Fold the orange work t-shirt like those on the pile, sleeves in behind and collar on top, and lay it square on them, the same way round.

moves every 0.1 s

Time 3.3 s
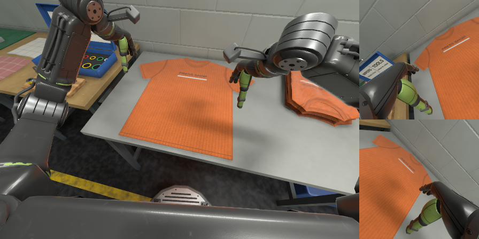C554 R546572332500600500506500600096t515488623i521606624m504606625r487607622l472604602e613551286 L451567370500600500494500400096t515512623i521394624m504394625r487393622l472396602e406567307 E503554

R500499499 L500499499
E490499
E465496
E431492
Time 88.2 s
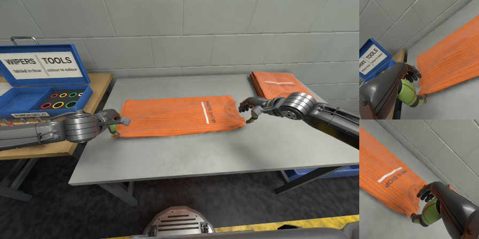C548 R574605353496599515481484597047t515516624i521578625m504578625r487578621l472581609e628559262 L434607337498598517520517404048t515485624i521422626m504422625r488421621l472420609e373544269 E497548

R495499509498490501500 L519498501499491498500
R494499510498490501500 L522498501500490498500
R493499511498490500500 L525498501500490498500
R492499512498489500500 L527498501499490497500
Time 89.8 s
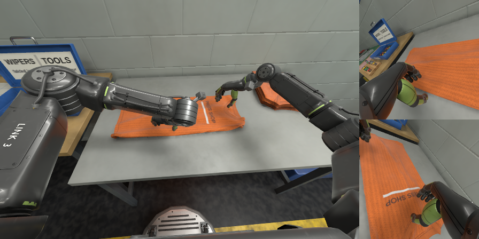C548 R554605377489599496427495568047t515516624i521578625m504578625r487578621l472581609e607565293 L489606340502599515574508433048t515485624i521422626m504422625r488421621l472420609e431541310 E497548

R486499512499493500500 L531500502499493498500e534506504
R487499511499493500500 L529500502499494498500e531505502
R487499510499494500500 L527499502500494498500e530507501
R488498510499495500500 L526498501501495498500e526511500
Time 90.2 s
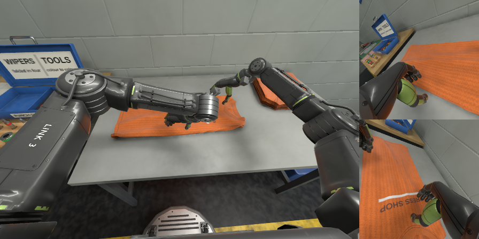C548 R549605381489599493421496561047t515516624i521578625m504578625r487578621l472581609e598565301 L500606341503599514580506440048t515485624i521422626m504422625r488421621l472420609e445543311 E497548

R489499509499495500500 L524499501501495498500e525517500
R489499508499495500500 L522500501500495499500e523520499
R489498509500496500500 L520499501500496499500
R490502507499496500500 L519500500500496499500
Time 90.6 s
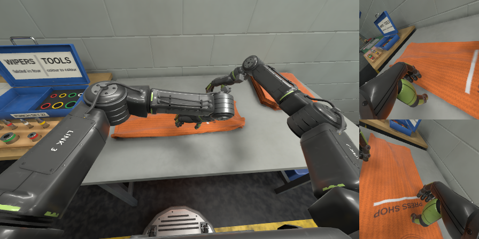C548 R544606386490599491417496555047t515516624i521578625m504578625r487578621l472581609e589564306 L511606342504599514584504446048t515485624i521422626m504422625r488421621l472420609e455550310 E497548

R492497506500496500500 L517497500501497499500
R494498503500498500500 L510499499500498499500
hold
hold
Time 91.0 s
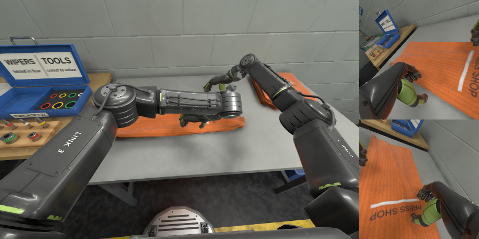C548 R542606387489599490415496553047t515516624i521578625m504578625r487578621l472581609e584563309 L515606342504599514586504449048t515485624i521422626m504422625r488421621l472420609e461551309 E497548

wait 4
R499499498
hold
R499498498
hold
B500499501
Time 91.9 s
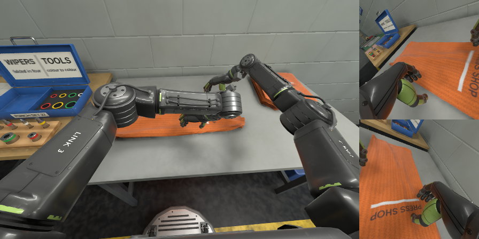C548 R542606387490599490415496553047t515516624i521578625m504578625r487578621l472581609e585563309 L515606342504599514586504449048t515485624i521422626m504422625r488421621l472420609e461551310 E497548

B500495507
B500487519
B500477533
B500468545
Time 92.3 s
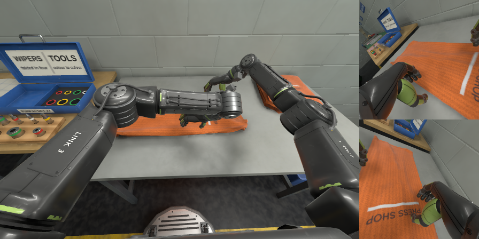C548 R543606387490599490415497553047t515516624i521578625m504578625r487578621l472581609e586563309 L516606342505599514586503449048t515485624i521422626m504422625r488421621l472420609e462551310 E497548

B501460556
B501454565
B502450571
B502448574
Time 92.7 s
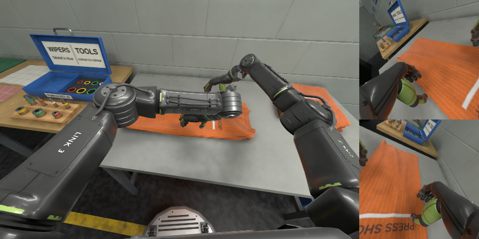C548 R543606387489599490415496553047t515516624i521578625m504578625r487578621l472581609e585563311 L515606342504599514586504449048t515485624i521422626m504422625r488421621l472420609e462551309 E497548

L499499500 B502448575
B502449574
B502452570
B501457562
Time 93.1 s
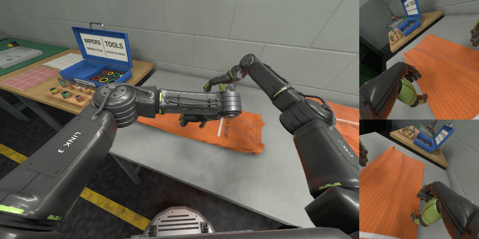C548 R542606388489599490415496553047t515516624i521578625m504578625r487578621l472581609e584563309 L515606342504599514586504449048t515485624i521422626m504422625r488421621l472420609e460551310 E497548

B501463552
B501471540
B500480529
B500490515
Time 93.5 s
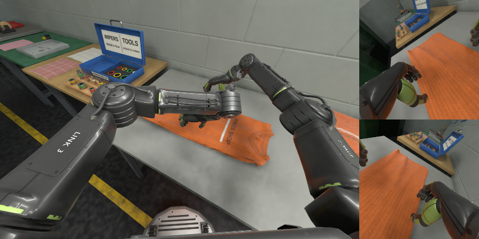C548 R542606387489599490415496553047t515516624i521578625m504578625r487578621l472581609e583563309 L514606342504599514586504449048t515485624i521422626m504422625r488421621l472420609e459551309 E497548

hold
hold
hold
hold
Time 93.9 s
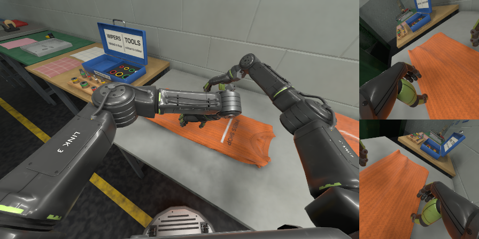C548 R542606387490599490415497553047t515516624i521578625m504578625r487578621l472581609e585563309 L515606342505599514586503449048t515485624i521422626m504422625r488421621l472420609e461551310 E497548

Rt500499500i500501500m500501500r500502500l500501500 L501500499t500501500i500499500m500499500r500499500l500499500
R500502499t500487500i500513500m500513500r500513500l500509500 L500503499t500513500i500487500m500487500r500487500l501490500
R498506499t500486500i500514500m500514500r500514500l500511499 L499506500i500486500m500486500r500486500l501489499
R497510498i500511500 L499510500t500511500m500489500
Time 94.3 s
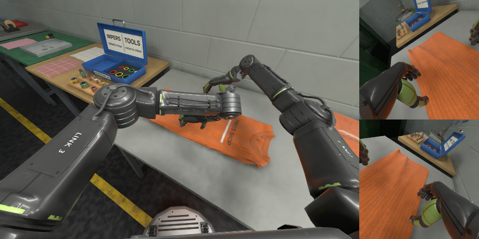C548 R542607387489599490415496553060t515510625i521585625m504584625r487585622l472587610e584564309 L515607342504599514586504449060t515491625i521415626m504415625r488415622l472413610e461552310 E497548

R498513498500499500500l500504498 L500513500l500496499
R498516498l500503499 L500517499500499500500
R498518498 L500518499
R497517498 L500518499e503519498
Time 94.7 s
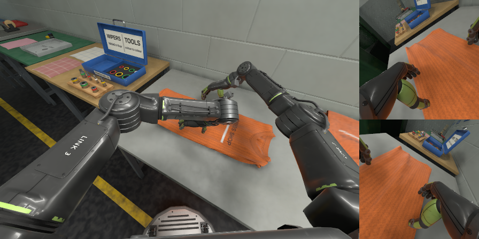C548 R542615387489599490415496552075t515502624i521592625m504592625r487592621l473592608e583567308 L516615343504599514586504449075t515498624i521408626m504408625r488407621l473407608e462556309 E497548

R497516498501499499500 L500515499e501520497
R498512498 L499512499e502512498
R499507498 L499508499
L499505499
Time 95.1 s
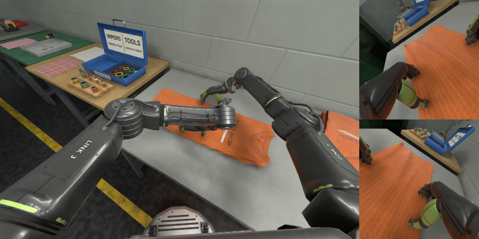C548 R541620387490599490414497551075t515502624i521592625m504592625r487592621l472593608e582570308 L516621343504599514586504449075t515498624i521408626m504408625r488407621l473407608e462562308 E497548

R499500498
hold
hold
R499498499
hold
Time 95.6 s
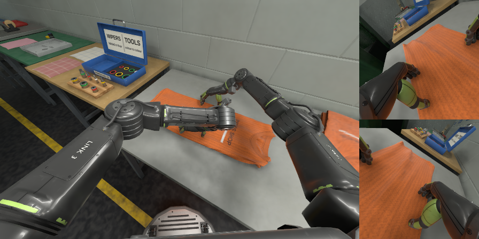C548 R541621387490599490414497551075t515502624i521592625m504592625r487592621l472593608e582570308 L516621343504599514586504449075t515498624i521408626m504408625r488407621l473407608e462562308 E497548

L498498499
hold
L498499499
hold
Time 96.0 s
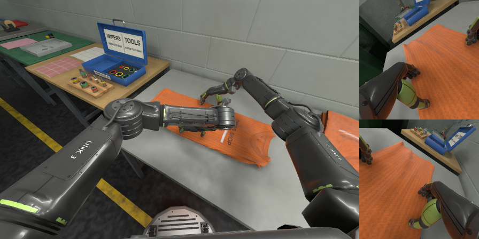C548 R541621387490599490414497551075t515502624i521592625m504592625r487592621l472593608e582570308 L515621343504599514586504449075t515498624i521408626m504408625r488407621l473407608e462562308 E497548

L499499499
hold
R499500499 L499500499
R499502499 L499501499e501505499
R499503499 L499503499e500510498
R499503500 L498504500e500511498
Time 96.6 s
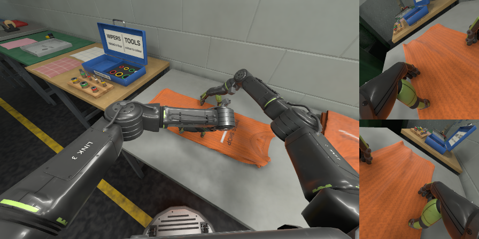C548 R541622387490599490414497551075t515502624i521592625m504592625r487592621l472593608e581571308 L515622343504599514586504449075t515498624i521408626m504408625r488407621l473407608e462564308 E497548

R498503500 L499504500e500508498
R498503499 L499504500
R499503499499500500500 L499503499500500499500
R499504499 L498503499
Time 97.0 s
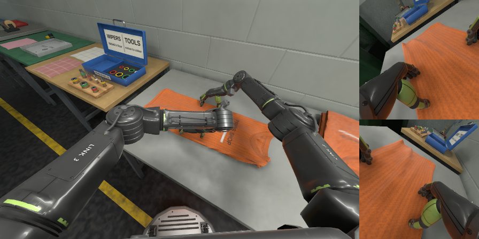C548 R541624388490599490414497551075t515501624i521592625m504592625r488592621l472593608e579571309 L515624343504599514586503449075t515498624i521408626m504408625r488407621l473407608e462567308 E497548

R498503499500500500500 L498503499
R499499499 L499499499
R500499498
Rt500502500
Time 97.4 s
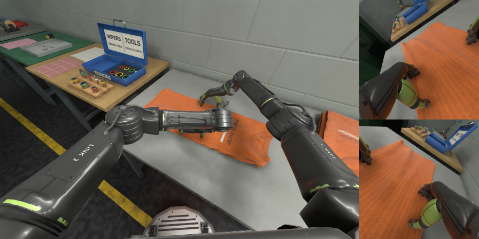C548 R541624388490599490414497551076t515501624i521592625m504591625r488592621l472593608e579571309 L515625343505599514586503449075t515498624i521408626m504408625r488407621l473407608e461567308 E497548

hold
hold
hold
Rt500506500i500496500m500497500r500496500l500497501 Lt499496500i500503500m500504500r500504500l500505501
R499500498t500514500i500487500m500488500r500488500l500488502 L499500499t500488500i500511500m500512500r500512500l500516502
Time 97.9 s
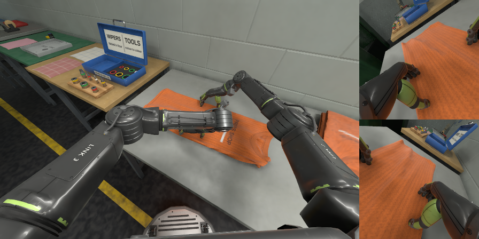C548 R541624388490599490414497551072t515503624i521590625m504590625r488591621l472591608e579571309 L515625343505599514586503449072t515497624i521410626m504410625r488409621l473410608e461567308 E497548

R499501498r500488500l500489501 L499501499t500488500i500511500m500512500r500512500
R499502498t500513500i500488500m500488500r500488500l500488500 L499502500t500488500i500511500m500512500r500512500l500507500
Rt500504500i500498500m500499500r500495500l500497500 Lt500489500i500505500m500505500r500505500l500503500
R499503499t501519497i500491499m500496499r500495500l500497500 Li500505500m500505500r500505500
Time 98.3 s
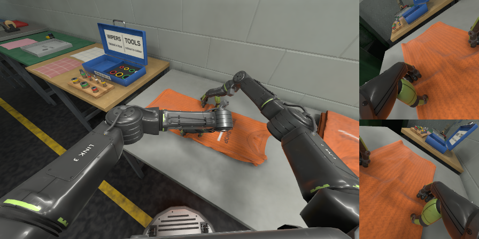C548 R541625388490599490414497551049t515515624i521577625m504580625r488578621l472579609e579571310 L515625344505599514586502449048t516485625i521422626m504422625r488422621l472422609e461567308 E497548

R499503499t502533492i499483497m500491498r500496500l500497500 Lt499497500i500505500m500504500l500502500
Rt503539488i499479495m500488498r500496500l500496500 L499503499t499496500m500503500
Rt502527490i499484496m500488498r500494500l500494500 Lt500489498i500506499m500503499r500506500l500505500
R499502498t501508498i500492499m500490500r500492500l500492500 L499502499t501475494i500512497m500506498l500505500
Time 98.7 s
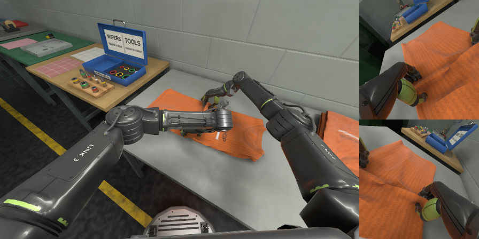C548 R541625388490599490414496551007t517545618i520563623m504570623r488572621l472574609e579572309 L515625343505599514586502449037t516479624i521427625m504426625r488427621l472425609e461567308 E497548

R500502498t500498502i500495500m500494501r500492500l500492500 Lt502471492i500515496m500508498r500506500l500505500
R500503498t499494503i500497500m500497501r500493500l500493500 Lt501484496i500510498r500505500l500504500
Rt498494503i500498500m500498501r500494500l500494500 L500501499t500499501i500503500m500504501r500505500l500505500
Rt498493503i500499501r500495500 L500502499t499507503i500499501r500505500l500506500
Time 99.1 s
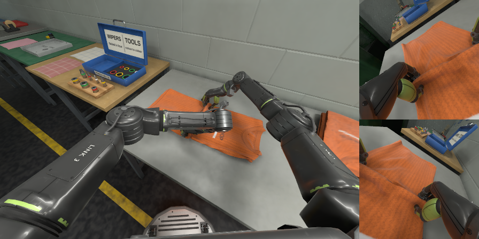C548 R541625388489599490414496551010t517538621i520561624m504566624r488564622l472565609e579572309 L515625344505599514586503450010t516461620i521437623m504434624r488434621l472431609e462567308 E497548

Rt499493503i501501501m500500501 Lt499508503i500499501r500505500l500505500
Rr500497500l500498500 Lt499507502i500499501r500504500l500504500
Rm500500501r500497500 Lt499506502i500499501
Rt499496501 Lt499506502i500498501m500500501
Rt499495501 L500503499r500501500l500501500
Lr500502500
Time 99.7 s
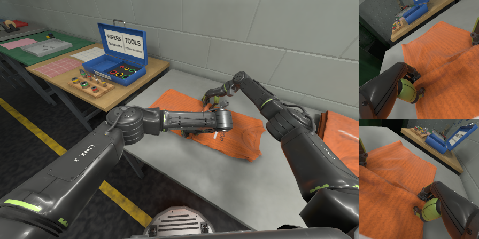C548 R541625388489599490414496551015t516534623i521562625m504564624r488561622l472562609e579572310 L515625344505599514586503450017t516468623i521436624m504435624r488438621l472437609e462567308 E497548

Rl500499500 Ll500501500
L500503499499500500500t500505501
Lm500500501
hold
Rt499496501m500501501
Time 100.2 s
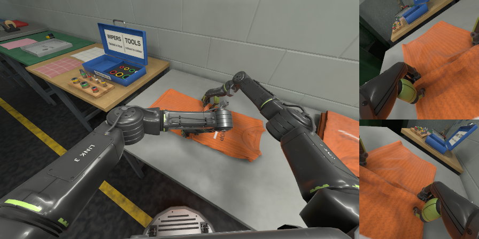C548 R541625388489599490414496551015t516533623i521562625m504564624r488561622l472561609e579572310 L515625344504599514586503450018t516469623i521436624m504435624r488440621l472437609e462567308 E497548

hold
Rt499500500i500499500m500500501 Lt500497500i500502500m500501500
Rt500505499i500496499m500499500 Lt501487496i500507498m500504499
Rt500510498i499494499m500498500 Lt502477492i499512496m500507498
Rt500509498m500498500 L500502499t502479492i499511496m500507498r500501500l500501500
Rt500506498r500498500 Lt501486495i500508498m500505499l500502500
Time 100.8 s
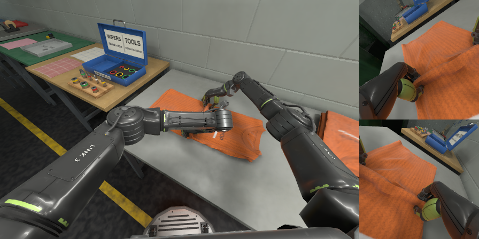C548 R541625388489599490414496551009t516538622i521559624m504563624r488560622l472561609e579572310 L515625344504599513586503450004t517460621i520441623m504440623r488440621l472438609e462567308 E497548

Rt500503499i500498499r500497500l501498500 L499502499t500491497i500507499r500502500
Rt499500500i500499500 Lt500495499i500505500m500501501r499502500l500503500
Rt499499501m500500501 Lt499498500i500504500r499503500
Rt499497501i500501500 Lt499500500i500503499l501503500
Lt499501501i500502500m500500501r500503500
Rt499497501i500501500 Lt499502501i500501500
Lt499503501l500501500
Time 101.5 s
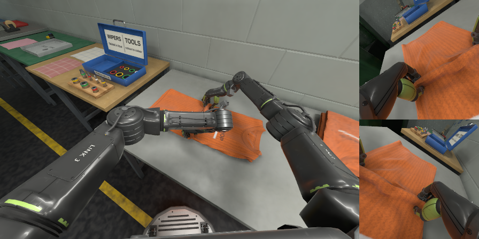C548 R541625388489599490414496551011t516536623i521560625m504562624r488558622l473559609e579572310 L515625344504599514586503450006t516463623i521441625m504442624r487445621l473443609e462567308 E497548

Rt499497501 Lm500499501
Rt499500500i500498500m500500501 Lt499500500m500500501
R501503498t500511496i500493498m500497499 Lt501488496i500507498m500503500
Rt502524490i500486495m500493498 L500502499t502475489i499514495m500506498
Rt504532484i499482493m500491497r500498499 Lt504468483i499518492m500509496l500501500
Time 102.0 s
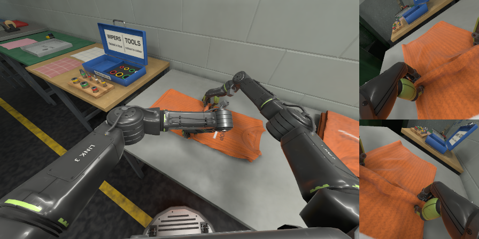C548 R541625388490599490414496551004t516540622i521558624m504560623r488558622l473559609e579572310 L515625344504599514586503450003t516461622i520442625m504443624r487445621l473443609e462567308 E497548

R500502498i499483493l500499500 L499501499i499519492r500501500
Rt503529484i499482492m500492497r500498500
Rt504530484i500481492m501492497r500497500l500498500 Lt504469484i500520492m501508497r500502500l500501500
Rm501491497l500498500 L499501499t504469483m501509497l500502500
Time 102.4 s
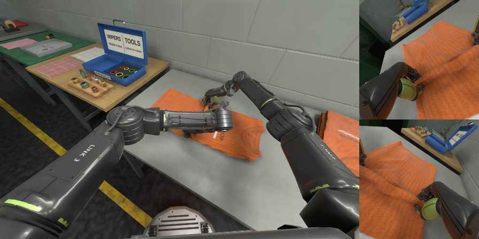C548 R541625388490599490414496551003t517541622i522558625m504559624r488556622l473558609e579572309 L515625344504599514586503450002t518460622i525443625m504443624r487446621l472444609e462567308 E497548

Ri499480492r500497500 L499501499i497521491r500502500
Rt503530483i497480492l500498500 Lt502467483i492518492m500511496r500502500l500502500
Rt502531483m500490497r500497500
Lr500502500l500501500
